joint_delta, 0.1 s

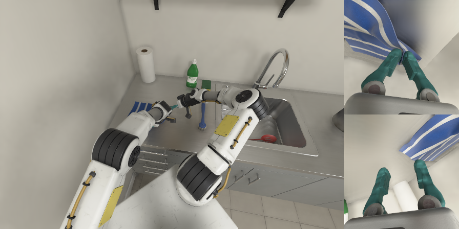R joints 83 66 52 99 -16 24 -44, 485 -405 971, 57 31 -76, -11 95 30, 40. L joints -56 57 -2 69 -29 50 -68, 439 -222 994, 40 13 -91, -59 79 -15, 2. Torso joints 762. Camera 4 -47 1657, 51 -35 -79, -57 -82 0

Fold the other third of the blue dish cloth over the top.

R468469483504460494474500 L500500500500500500500501
